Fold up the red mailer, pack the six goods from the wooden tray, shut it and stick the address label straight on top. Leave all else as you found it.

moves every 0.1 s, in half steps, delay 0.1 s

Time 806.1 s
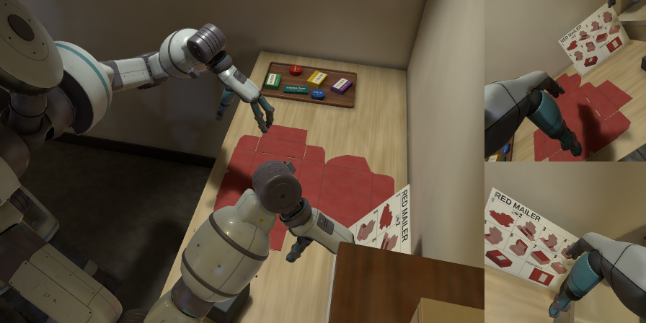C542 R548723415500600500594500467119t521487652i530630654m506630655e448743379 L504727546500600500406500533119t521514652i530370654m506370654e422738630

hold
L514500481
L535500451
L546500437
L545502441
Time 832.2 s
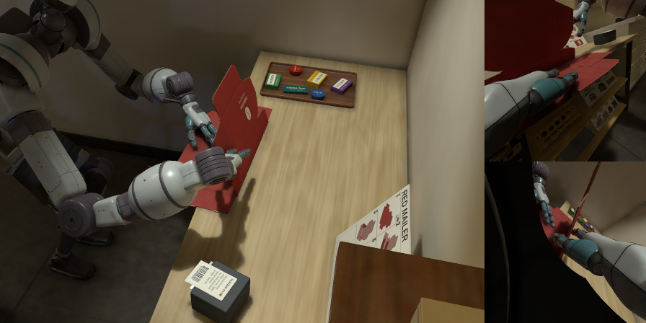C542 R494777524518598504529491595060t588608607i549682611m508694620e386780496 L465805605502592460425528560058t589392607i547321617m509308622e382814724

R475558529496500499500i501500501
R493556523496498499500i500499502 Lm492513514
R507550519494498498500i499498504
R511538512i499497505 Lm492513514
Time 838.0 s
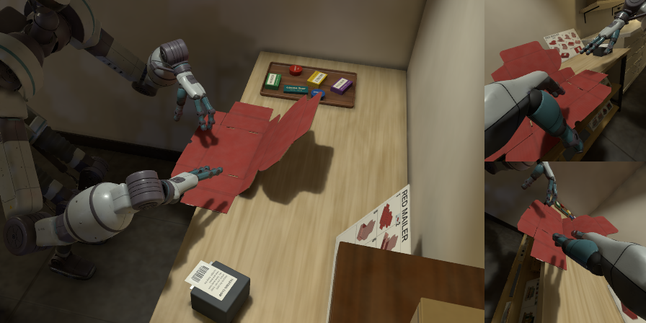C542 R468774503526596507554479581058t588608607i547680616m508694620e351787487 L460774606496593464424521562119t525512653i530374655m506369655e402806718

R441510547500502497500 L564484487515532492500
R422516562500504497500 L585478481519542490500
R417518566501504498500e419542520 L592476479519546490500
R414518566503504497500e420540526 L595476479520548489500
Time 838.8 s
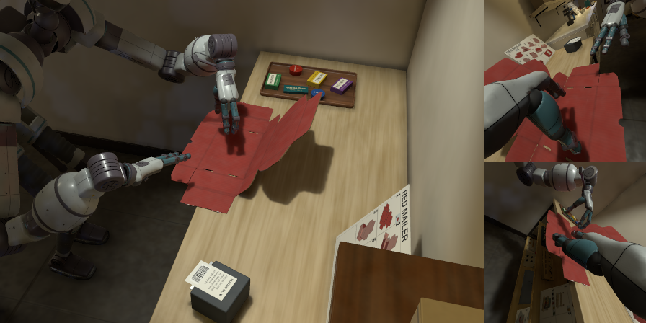C542 R437780528530595506558477578058t588608607i547680616m508694620e318802496 L493767600496600492476506597115t522511653i530379656m506373655e439776703

R424514564501502498500e428526538 L555548489512528492500
R454524571501500498500e453528542 L530578496507516495500
R492536580501500498500e483532544 L511586499
R509546590503500497500e498536551 L502582501
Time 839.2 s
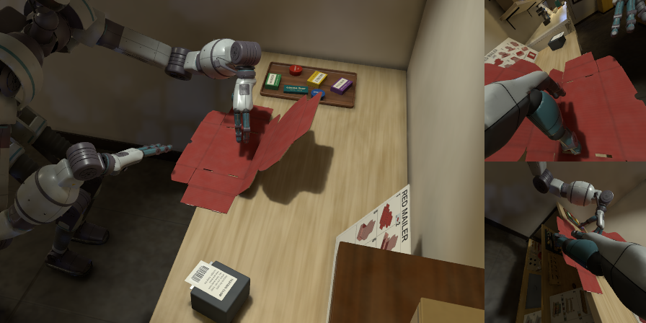C542 R424783540532595505559476577058t588608607i547680616m508694620e308806502 L503775598499600500494500600115t522511653i530379656m506373655e442774699

R513548596501500496500e497538558 L502564501
R510550599500500494500e496540565 L500548500
R510550596500500494500e494538569 L497538500
R510558586501500496500e485534569 L497536500i500494498
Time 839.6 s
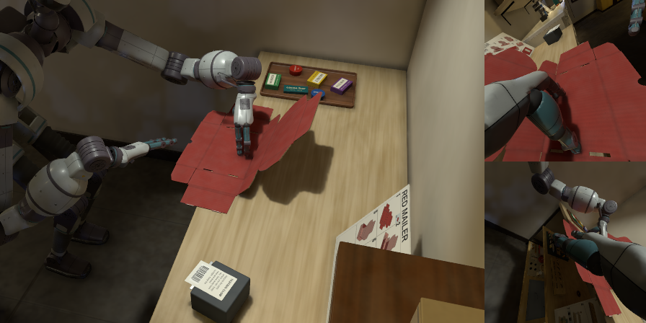C542 R427795562535594505559474577058t588608607i547680616m508694620e307816518 L504789599501600498494502600115t522511653i530379656m506373654e437780701

R515566571501500496500 Li500493498
R523576544 Li501492497m501499501
R531574519 Li501492497
R543546503e513510516 Lm501499502
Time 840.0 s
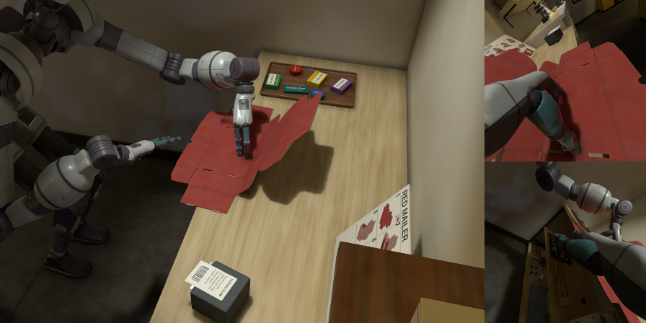C542 R430808575537593505558473577058t588608607i547680615m508694620e303820527 L504789599502600498493503600118t521512652i530374655m505373653e437780701

R551510494e543508505 Li500498499
R542472491e556504493 Li500497499m501498502
R528448492e554498486 Lt502498500i500497499m501498502
R526440491e561496484
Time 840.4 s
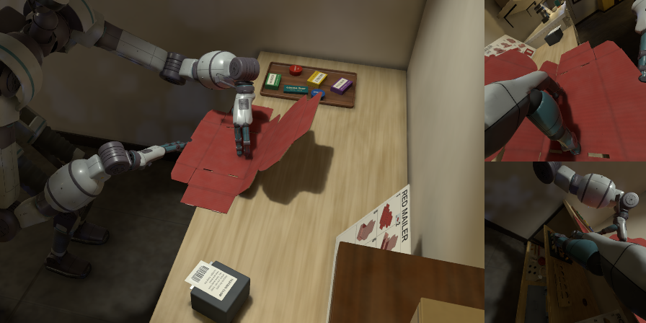C542 R438808575537593505558473577058t588608607i547680615m511693623e313821527 L504789599502600497493503600117t521512652i530376655m506374654e436781702

R537442487m496502496e570494484
R548450484m495503495e573492486 Lt502498501i500497499m501498502
R558458482m494503495e574490490
R562472480m492506492e569490494 Lt502497501
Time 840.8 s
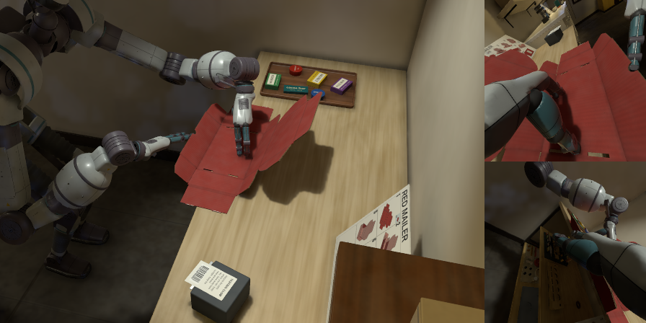C542 R445796572537593505557473578057t588608607i547680615m513691625e328819523 L504789599502600497493503600117t521512652i530375655m506373654e436781702

R568486479m491507490e564492497 Lt502497500i500498499
R569502478m491506491e552494500
R565514477m492503494 Lt503495501m501497501
R557524480m492503493 Lt503494502
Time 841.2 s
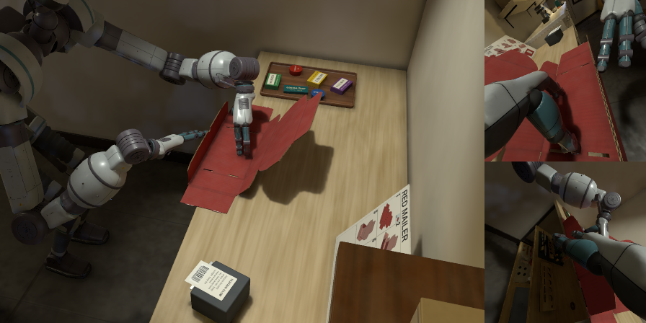C542 R457794568537593506557473578058t588608607i547680615m509694620e339817522 L504789599502600497493503600116t521512652i530378656m506373655e436781702

R546528484m493503493
R530522489m493503492 Li500494498
R511512494m494503492 Lt502495501i500493498
R480492504m495501496 Li500492498
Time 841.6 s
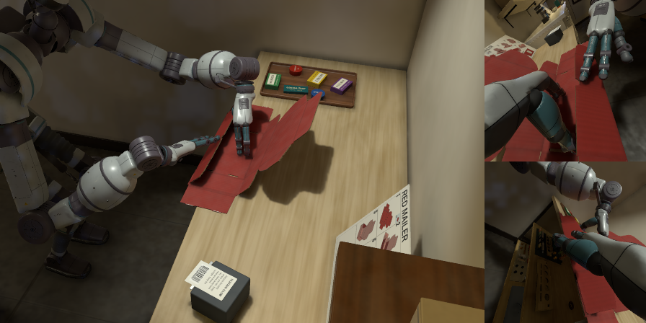C542 R464798566537593506557472578060t588608607i547680615m506698615e342816522 L504789599502600497493503600116t521511652i530378656m506372655e436780702

R451478511m497499500e473506501 Li500495499
R431482506m499498503e453508499 Li500499500m500498501
R423496497m500497504e434508493
R422502474500502506500m501497506e430498477
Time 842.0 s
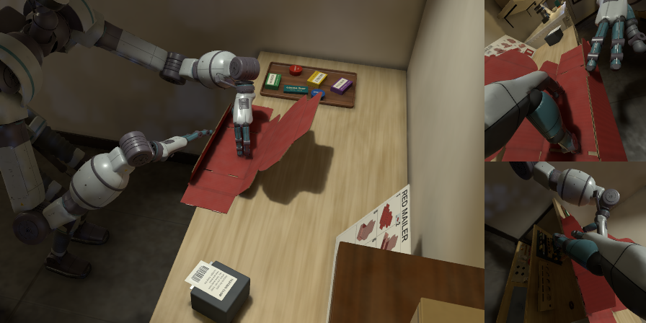C542 R453794568538592505557472577060t588608607i547680615m504698613e332818521 L504789599502600497493503600119t521511652i530372654m506372655e437781702

R424496453499500510500m501496507e439486460
R436480434497498516500m503496507e463470442 Lt503494501
R446466422496498520500m503499503e488458431 Lm500499501
R455458414496498523500e502452425
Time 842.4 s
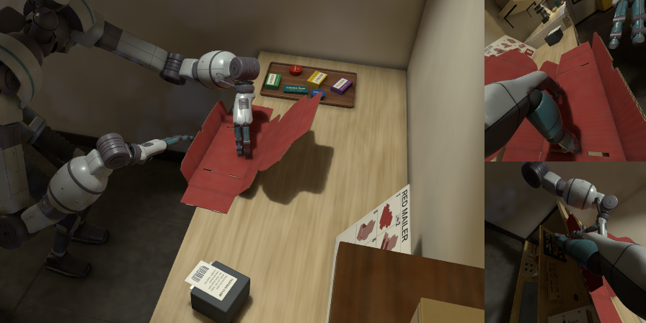C542 R439792559533594505558476577058t588608607i547680615m505694620e323815514 L504789599502600497493503600117t521511652i530374655m506372654e436781702

R464458410496498523500e510450424 Lt503494501
R486462403496498523500e526446424 Lt502496501
R512466397494498522500e543442429
R530470401494500522500m501500500e551442438
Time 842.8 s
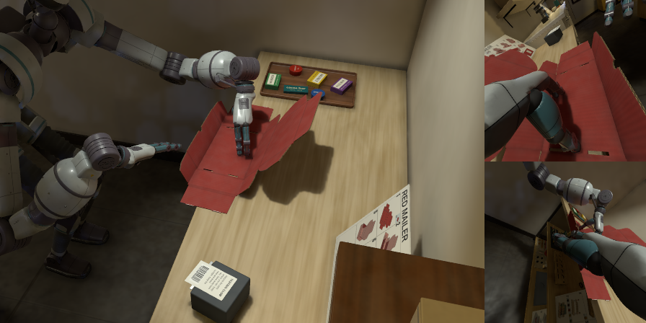C542 R430782538518598502560488579058t588608607i547680615m507694620e327802496 L504789599502600498494503600117t522510652i530374655m506372654e437781702

R535474414494500519500e542436436 Lm500500502
R526484446e522450450 Lt502493502
Re507476477 Lt502494502
R505502497 Lt502494501
